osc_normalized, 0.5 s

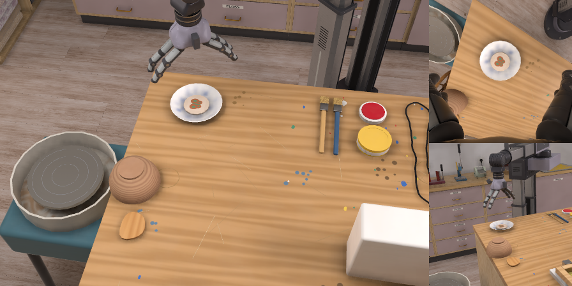R 83 -862 144, 0 0 -100, 26 97 0, 126, tips 19 -101 127, 18 103 129, -18 101 129, -18 -102 129. Camera 873 -1312 1007, -52 33 -79, 57 82 -4

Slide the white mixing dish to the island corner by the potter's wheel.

[0.000, 0.000, 0.078, 0.000, 0.000, 0.000, -1.00, 0.000, 0.000, 0.000, 0.000, 0.000, 0.000, 0.000, 0.000, 0.000, 0.000, 0.000, 0.000]
